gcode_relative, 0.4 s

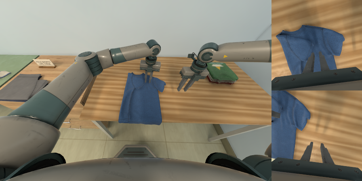R 517 -316 98, 0 5 -100, 0 -100 -5, 34. L 626 -96 65, 1 0 -100, -17 -99 0, 20. Base. Head 0 52. Camera 132 -3 573, 62 0 -79, 0 -100 0

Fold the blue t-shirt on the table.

T1 G91 G1 X23.2 Y-4.9 Z-4.1
T2 G91 G1 X-74.1 Y-2.0 Z13.8 A0.5 B0.3 C3.1 S25.0
